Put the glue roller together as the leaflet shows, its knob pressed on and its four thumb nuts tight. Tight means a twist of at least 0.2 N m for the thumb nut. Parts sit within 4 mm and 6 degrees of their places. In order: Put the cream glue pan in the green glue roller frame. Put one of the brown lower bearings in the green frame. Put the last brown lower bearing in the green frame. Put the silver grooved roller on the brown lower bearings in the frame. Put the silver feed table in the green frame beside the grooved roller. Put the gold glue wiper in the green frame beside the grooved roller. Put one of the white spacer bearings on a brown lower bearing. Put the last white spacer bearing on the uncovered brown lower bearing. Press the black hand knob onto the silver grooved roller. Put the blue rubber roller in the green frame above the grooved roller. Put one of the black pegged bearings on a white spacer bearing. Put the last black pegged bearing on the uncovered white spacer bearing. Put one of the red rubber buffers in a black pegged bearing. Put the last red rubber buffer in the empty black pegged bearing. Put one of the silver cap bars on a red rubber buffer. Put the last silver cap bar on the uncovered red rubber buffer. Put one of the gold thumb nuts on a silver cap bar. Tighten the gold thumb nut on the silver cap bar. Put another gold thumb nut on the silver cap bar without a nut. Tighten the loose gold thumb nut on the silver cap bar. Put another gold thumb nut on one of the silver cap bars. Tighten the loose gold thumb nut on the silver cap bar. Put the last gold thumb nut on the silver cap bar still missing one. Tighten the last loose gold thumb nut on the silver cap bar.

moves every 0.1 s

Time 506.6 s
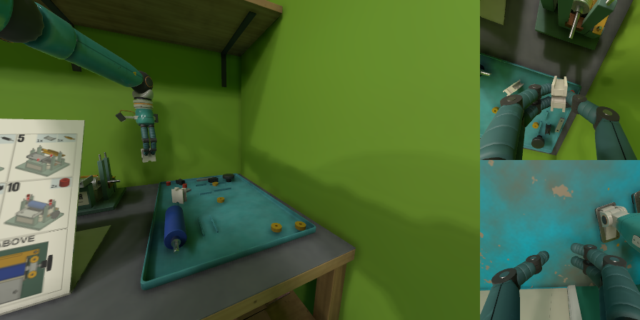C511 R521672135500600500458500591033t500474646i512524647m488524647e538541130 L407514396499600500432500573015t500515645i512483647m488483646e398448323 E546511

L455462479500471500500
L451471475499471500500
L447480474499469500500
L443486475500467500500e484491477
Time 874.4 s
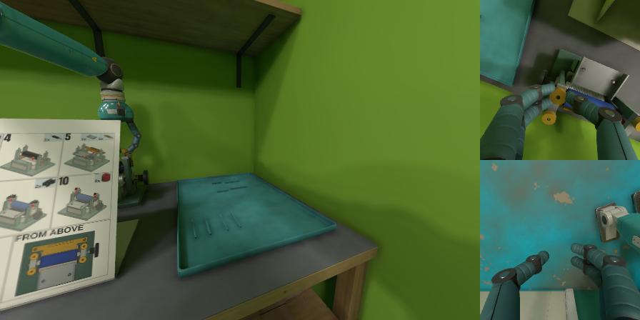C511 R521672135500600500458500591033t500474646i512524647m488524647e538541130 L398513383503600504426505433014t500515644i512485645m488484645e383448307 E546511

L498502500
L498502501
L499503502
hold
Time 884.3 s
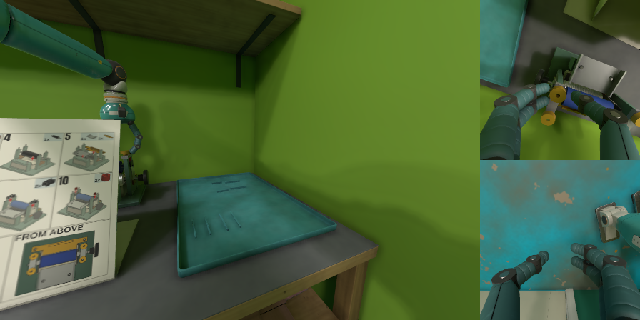C511 R521672135500600500458500591033t500474646i512524647m488524647e539541129 L397514383500600501430500429033t500525646i512476647m488475647e385447309 E546511

L501500500500476499500
L500500500500492500500
hold
hold
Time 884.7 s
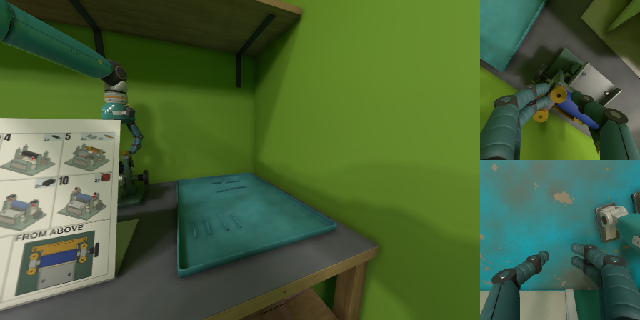C511 R521672135500600500458500591033t500474646i512524647m488524647e539541129 L397514383500600501447501415033t500525646i512476647m488475647e385447309 E546511

L500501499t500496500i500505500m500505500
L499502499t500488500i500512500m500512500
Lt500492498i500506498m500506498
L500500500500502500500t500498500i500501500m500503500
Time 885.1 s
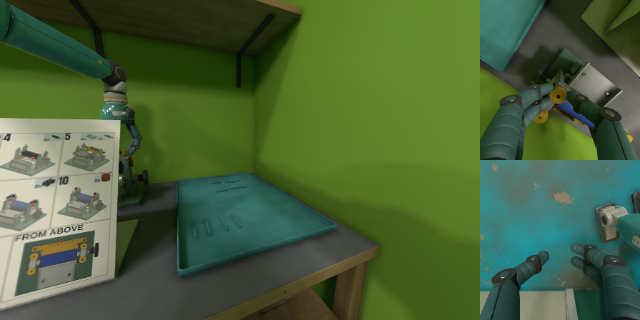C511 R521672134500600500458500591033t500474646i512524647m488524647e539541129 L397514383500600501446501416019t500518645i512481647m488482646e385447309 E546511

L500500500500514500500t500496499i500505499m500504499
L499500500500529500500t500484494i500514496m500513496e499503500
L500500500500543500500t500475488i500522492m500520492
L500500500500552501500t500480490i500517493m500517493
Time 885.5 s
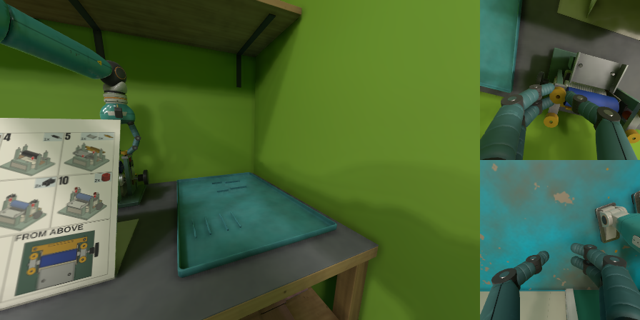C511 R521672134500600500458500591033t500474646i512524647m488524647e539541129 L397514383500600501413501451014t500515645i512484647m488484646e385447309 E546511

L500500500500557501500i500517493e500503501
L500500500500558500500t500479490i500518493m500518493
L500500500500557500500t500477488i500519492m500519492
L501500500500557501500t500476488m500520492
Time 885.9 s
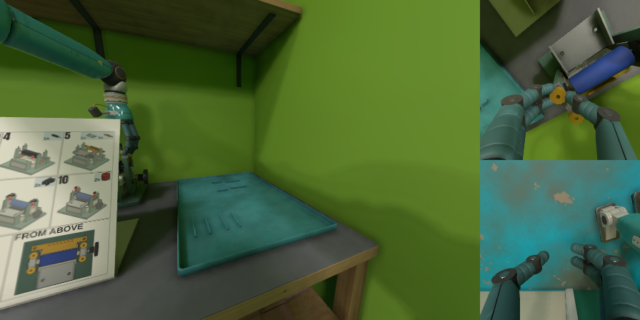C511 R521671134500600500458500591033t500474646i512524647m488524647e539540129 L397514383501600501403500524014t500515645i512484646m488485646e385448309 E546511

L501500500500558501500t500477488m500519492e499504500
L501499499500558501500
L501499499500558500500
L501499499500558501500
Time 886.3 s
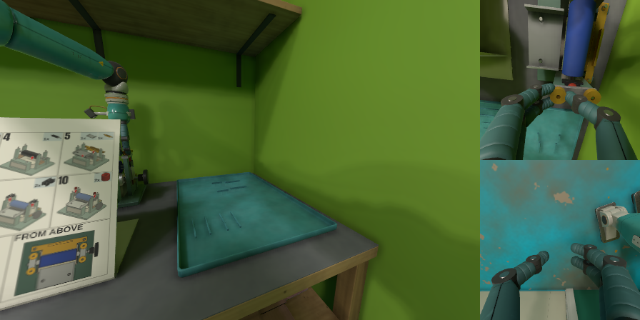C511 R522671134500600500458500591033t500474646i512524647m488524647e539540129 L398514384501600501465500594014t500515645i512484646m488485646e385448310 E546511

L501499499500557501500e499502499
L500499499500558501500
L500499499500558500500
L500499499500558500500e499503499
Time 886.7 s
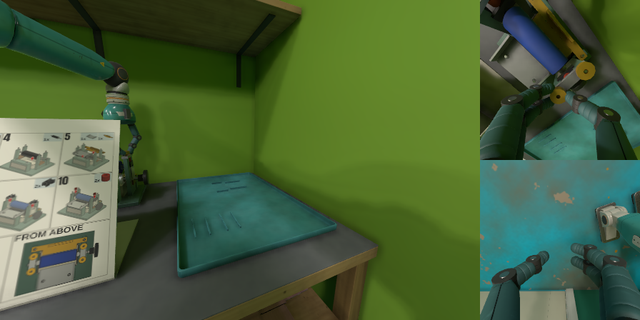C511 R521672134500600500458500591033t500474646i512524647m488524647e539541129 L398514384500600500549499587014t500515645i512484646m488485646e385449310 E546511

L500499498500557500500
L500500498500557500500
L500500498501557500500t500478489m500517493
L499500498501558501500e497503498
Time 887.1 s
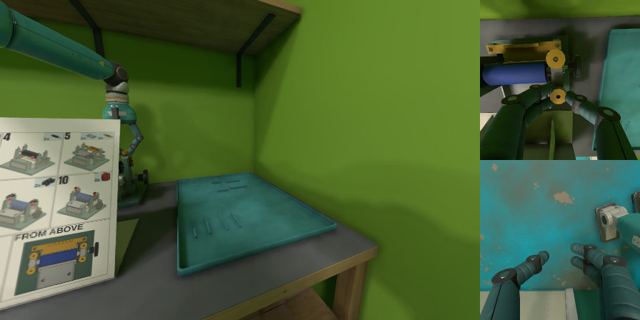C511 R521671134500600500458500591033t500474646i512524647m488524647e539540129 L398514383500600501598499520014t500515645i512484646m488485646e384449310 E546511

L499500498500558501500
L499500498500558500500
L499500499500557500500e499503500
L499500499500557500500
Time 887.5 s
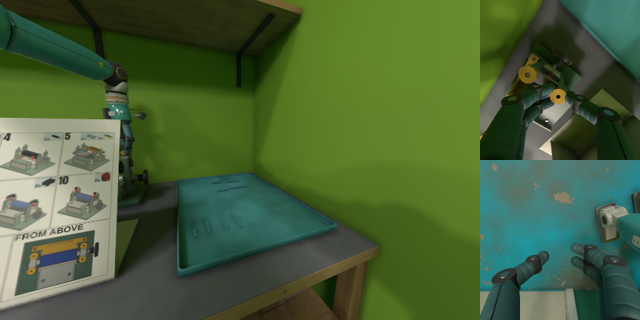C511 R521671134500600500458500591033t500474646i512524647m488524647e539540129 L398514383500600501579500438013t500515645i512484646m488485646e384450309 E546511

L499500499500558500500
L499500500500557501500e499503500
L499499500500550501500
L499499500500541500500
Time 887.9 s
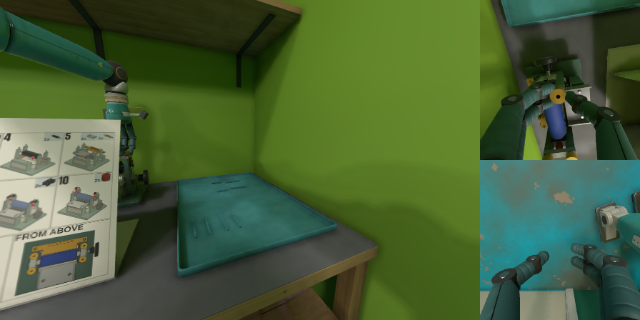C511 R522672135500600500458500591033t500474646i512524647m488524647e539540129 L398514383500600501511501401013t500515645i512484646m488485646e383451309 E546511

L499499500500524500500t500480490i500516493m500515493
Lt500485493i500512495m500512495
L500499501500501500500
Lt500484493i500513495
Lt500487495i500510497m500509497
Lt500495498i500503499m500503499
Lt500501500i500499500m500499500
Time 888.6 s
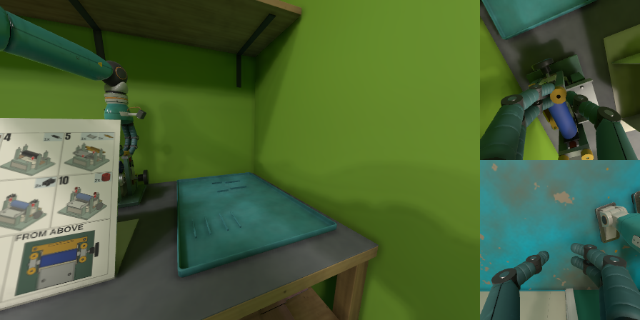C511 R521672135500600500458500591033t500474646i512524647m488524647e539541129 L398514383500600501498501400017t500517645i512483647m488484646e383451309 E546511

Lt500502500i500498500m500498500
L500500500t500503500i500497500m500497500
Lt500503500i500496500m500496500
Lt500506500i500493500m500493500
Li500495500
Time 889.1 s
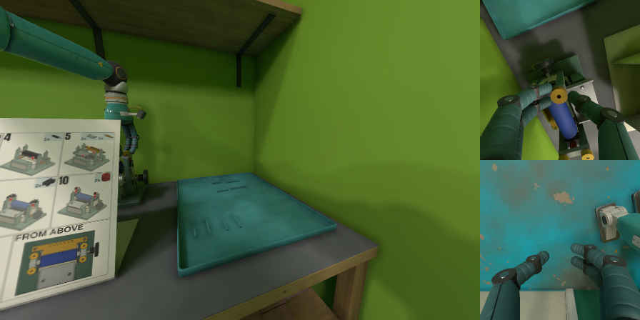C511 R521672134500600500458500591033t500474646i512524647m488524647e539541129 L398514383500600501498501400025t500522645i512479647m488480646e384451309 E546511

hold
hold
L500500500500498500500t500501500
L500500500500486500500
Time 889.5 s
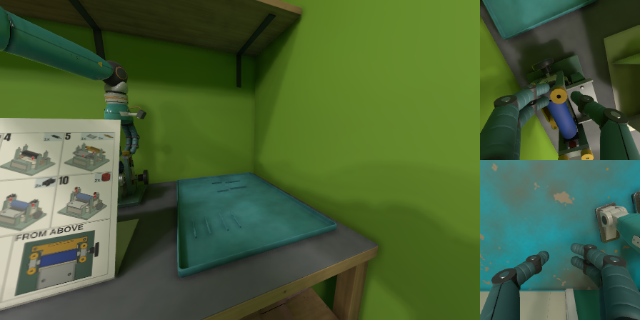C511 R521672135500600500458500591033t500474646i512524647m488524647e539541129 L398514383500600501499501400032t500525645i512476647m488476646e384451309 E546511

L500500500500471500500
L501500500500457500500e500501500
L501500500500447499500
L501500500500443499500
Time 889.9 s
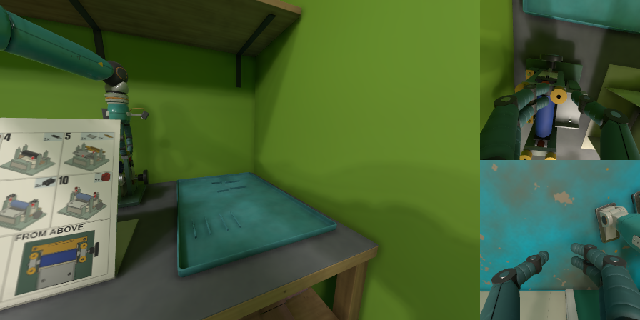C511 R521672134500600500458500591033t500474646i512524647m488524647e539540129 L398514383500600501556500417033t500525645i512476647m488476646e384451309 E546511

L501500501500443500500e501499501
L501500501500443500500
L501500501500442499500
L500500501500442499500e501499501
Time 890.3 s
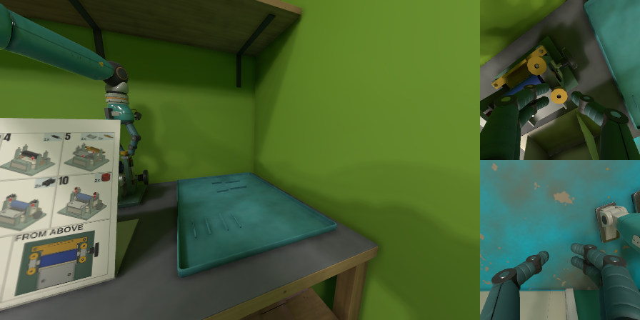C511 R521672135500600500458500591033t500474646i512524647m488524647e539541129 L398514383500600501599500489033t500525645i512476647m488476646e384450310 E546511

L499499501500443500500
L499500501500442500500
L499500500500442500500e500500500
L500500500500442500500
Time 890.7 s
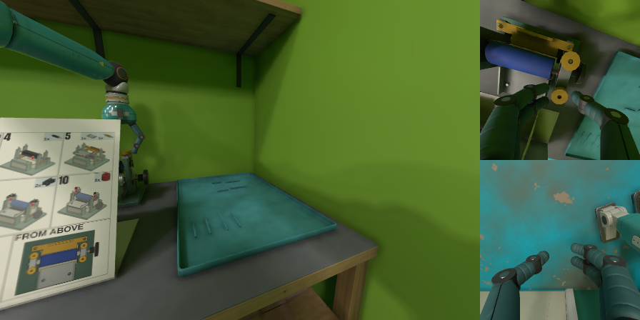C511 R521671135500600500458500591033t500474646i512524647m488524647e539540129 L398514384500600501573499568033t500526645i512476647m488476646e384449310 E546511

L500500500500442499500
L499500500500442499500
L499500501500443500500e500500501
L499500501500443500500
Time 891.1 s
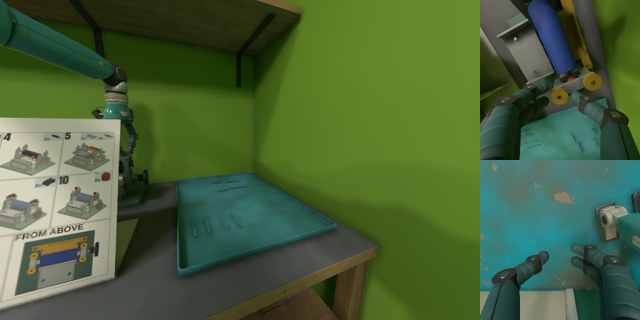C511 R522672135500600500458500591033t500474646i512524647m488524647e539541129 L398514384500600501495499600033t500526645i512476647m488476646e385449310 E546511

L499500500500442500500
L499501499499442500500e501500500
L500500499500443499500
L499499499500443499500
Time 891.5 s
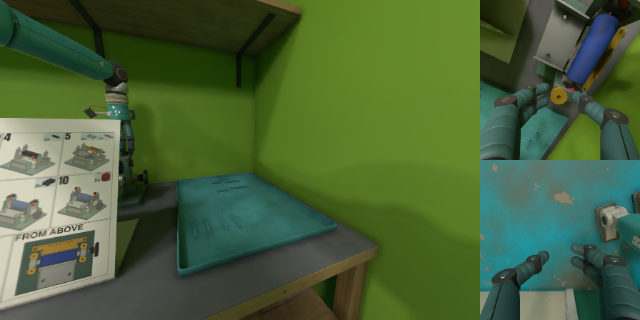C511 R521671134500600500458500591033t500474646i512524647m488524647e539540129 L397514384500600501421500561033t500526645i512476647m488476646e385448310 E546511

L498499499500442500500
L500500499500442500500e499500499
L500501499500442499500
L500500500500442499500
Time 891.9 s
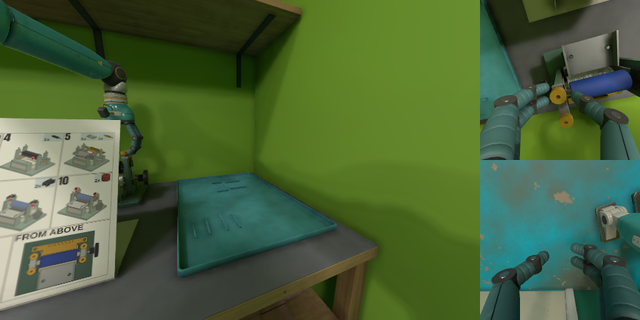C511 R522672135500600500458500591033t500474646i512524647m488524647e539541129 L397514383500600501402500479033t500526645i512476647m488476646e384448309 E546511

L500500500500444500500
L501499500500450500500e500501500
L501500499500459499500
L500500499500476499500
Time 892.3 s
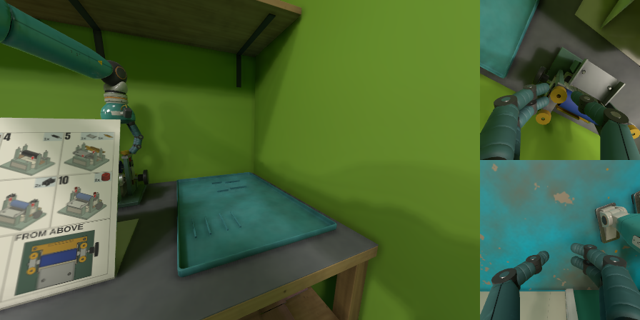C511 R521671134500600500458500591033t500474646i512524647m488524647e539540129 L397514383500600501437501422033t500526645i512476647m488476646e385447309 E546511

L500500500500492500500
hold
hold
Lt500496500i500505500m500504500
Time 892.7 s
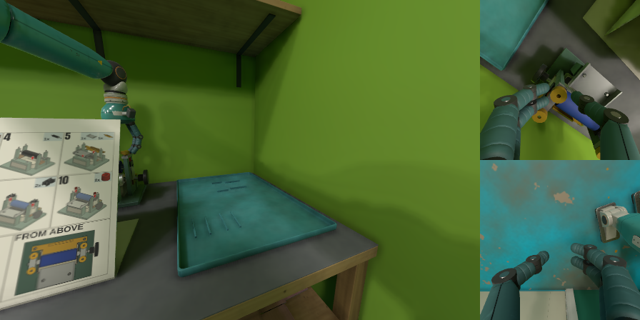C511 R521671135500600500458500591033t500474646i512524647m488524647e539540129 L397514383500600501449501414033t500526645i512476647m488476646e385447309 E546511

L500500499t500488500i500512500m500512500
Lt500493498i500506498m500505499
L500500500500502500500t500498500i500503500m500502500
L500500500500514500500t500495498i500506498m500504499
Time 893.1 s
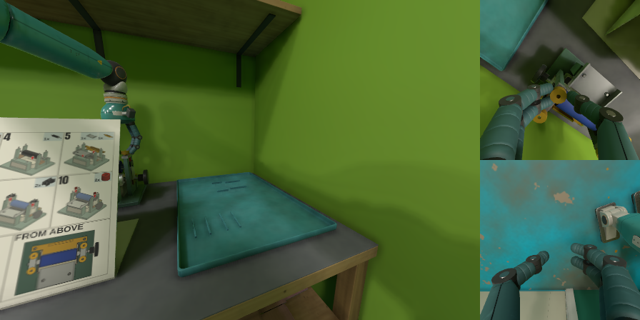C511 R521671134500600500458500591033t500474646i512524647m488524647e539540129 L397514383500600501448501415020t500519645i512481647m488482646e385447309 E546511

L500500500500529500500t500483493i500515495m500514495
L499501501500543501500t500478491i500519493m500517494
L499500501500553501500e500503501
L500500501500556500500t500480491i500517493m500516494
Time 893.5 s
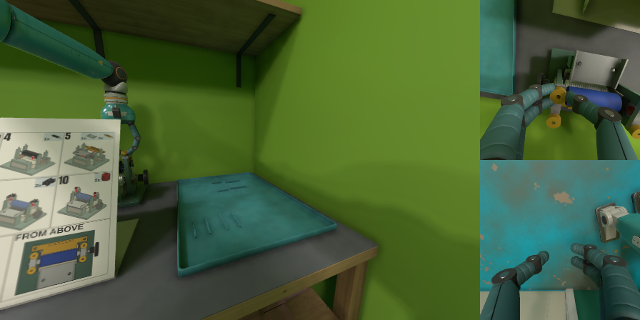C511 R521671135500600500458500591033t500474646i512524647m488524647e539540129 L397514383500600501409500459014t500516644i512484646m488485646e385447310 E546511

L500500501500557500500t500477488i500519492m500518492
L500500501500558501500t500475486i500521491m500520491e500502502
L501501501500558501500t500474485i500522490m500521490
L501501501500558500500
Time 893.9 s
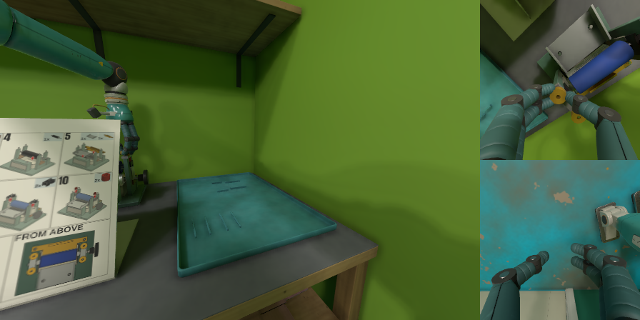C511 R522672135500600500458500591033t500474646i512524647m488524647e539541129 L397515384500600501409500542013t500515644i512485646m488485646e385448310 E546511

L501500500500558500500t500474486e500503501
L501500500500558501500
L501500500500558501500
L502500500500558500500
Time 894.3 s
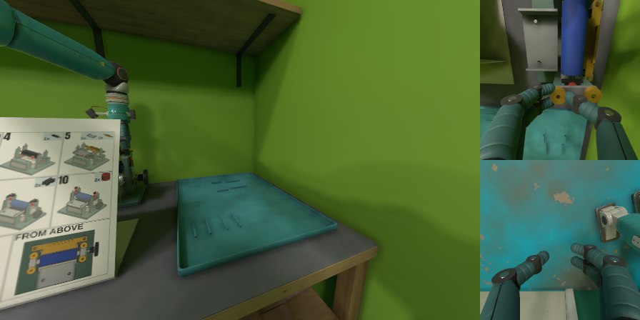C511 R521671134500600500458500591033t500474646i512524647m488524647e539540129 L398514384500600500474500597013t500515644i512485646m488485645e385448310 E546511

L502500499500558500500e498503499
L501500499501558500500
L501501498501557500500
L501500498500558501500e498503498
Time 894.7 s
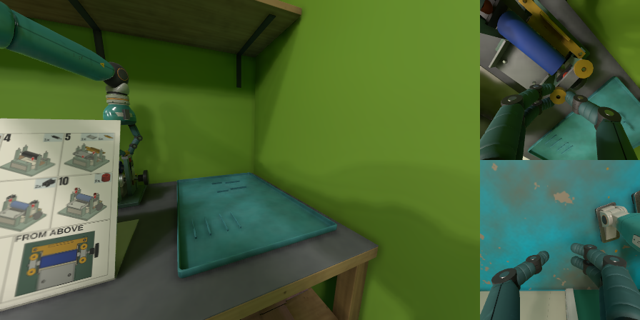C511 R522672134500600500458500591033t500474646i512524647m488524647e538541129 L398515384500600501557499582013t500515644i512485646m488485645e385449310 E546511

L501500498500558501500
L500500498500557500500
L500499498500558500500
L500499498500558500500e498504498
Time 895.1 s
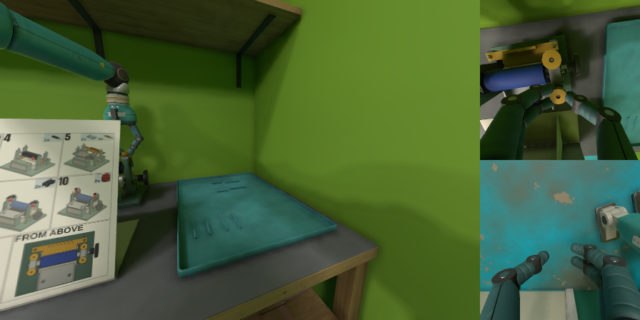C511 R521672134500600500458500591033t500474646i512524647m488524647e538541129 L399515383500600501600500510013t500515644i512485646m488485645e384450310 E546511

L500500498500558500500
L499500498500557500500
L499500499500557500500e498503499
L499500499500558500500
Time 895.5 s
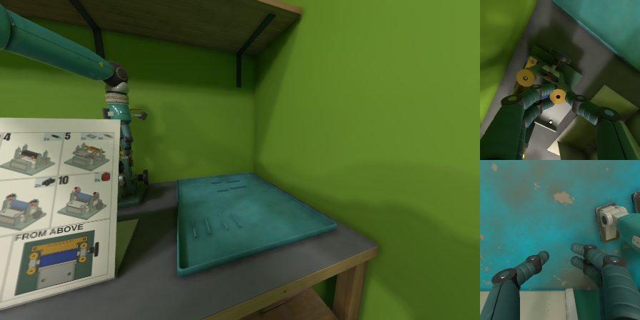C511 R522672135500600500458500591033t500474646i512524647m488524647e539541129 L398515383500600501572500431013t500515644i512485646m488485645e384451309 E546511

L499500499500557500500
L499500499500551501500
L499500499500541501500e499503499
L499500499500524500500
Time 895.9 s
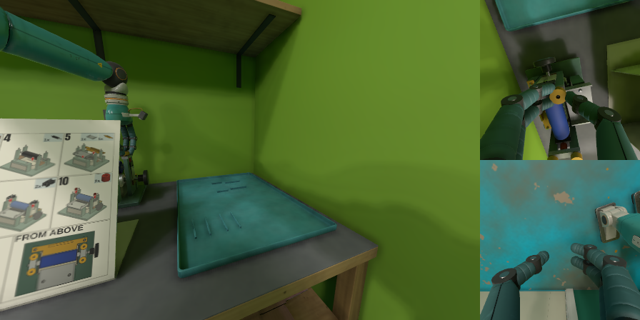C511 R521672134500600500458500591033t500474646i512524647m488524647e538541129 L398515383500600501512501401013t500515644i512485646m488485645e383452309 E546511

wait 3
Lt500480490i500517493m500516494
Lt500493497i500506498m500506498
Lt500501500i500499500m500499500
Lt500502500i500498500m500498500
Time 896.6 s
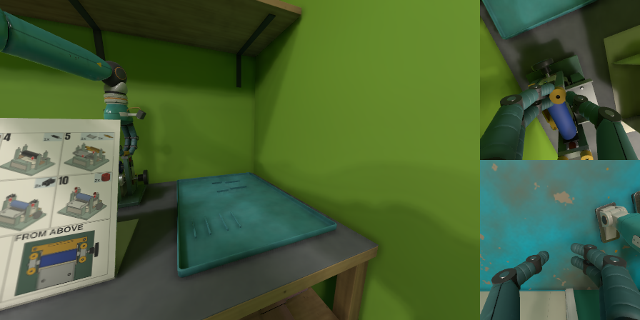C511 R521672134500600500458500591033t500474646i512524647m488524647e539541129 L398515383500600501498501400016t500516644i512483646m488483646e383452309 E546511

Lt500503500i500498500m500498500
Lt500504500i500497500m500497500
Lt500506501i500494500m500494500
Lt500506501i500493500m500493500
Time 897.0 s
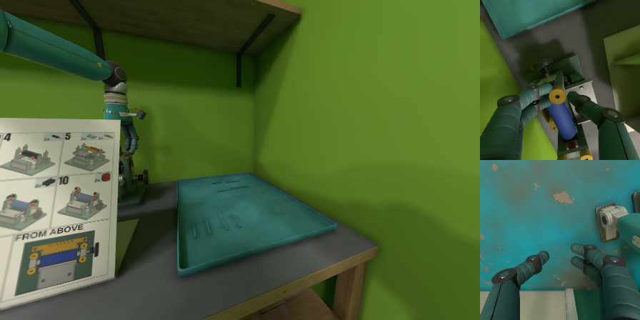C511 R521672135500600500458500591033t500474646i512524647m488524647e539541129 L398515382500600501498501400024t500521644i512479647m488479646e383452309 E546511

Li500495500m500496501
Li500499500
L500500501500498500500t500502500
L501500501500486500500
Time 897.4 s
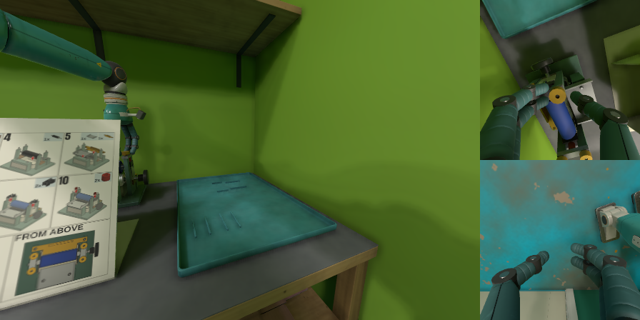C511 R521672135500600500458500591033t500474646i512524647m488524647e539541129 L398515383500600501500501400033t500525645i512475647m488475647e383452309 E546511

L501500500500472500500
L501500500500458500500
L500500501500447499500e500501500
L501500501500443499500
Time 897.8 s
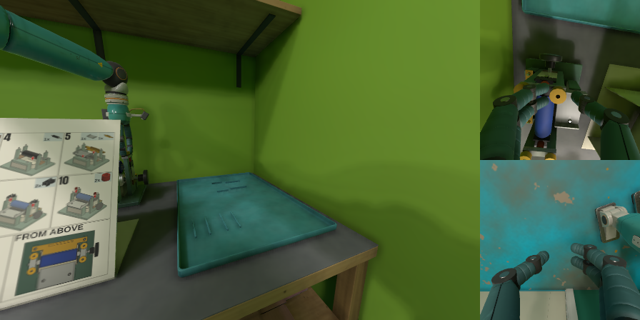C511 R521672135500600500458500591033t500474646i512524647m488524647e539541129 L398515383500600501555500417033t500526645i512475647m488475647e383451309 E546511

L501500501500442500500
L501500501500442500500e501499501
L501499501500442499500
L500500501500442499500
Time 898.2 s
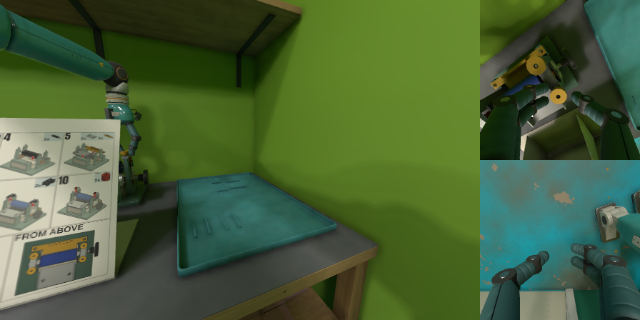C511 R521671134500600500458500591033t500474646i512524647m488524647e539540129 L398515383501600501599500489033t500526645i512475647m488475647e384450310 E546511

L500501501500442500500
L500500501500443500500e501500502
L500500501500443500500
L499500501500442499500
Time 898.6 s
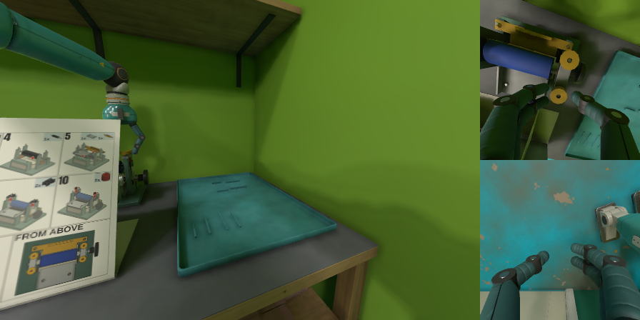C511 R521671135500600500458500591033t500474646i512524647m488524647e539540129 L398515384500600501580499560033t500526645i512475647m488475647e384449310 E546511

L498500501500442499500e500500501
L498499500500442500500
L499499500500442500500
L499500500499442500500
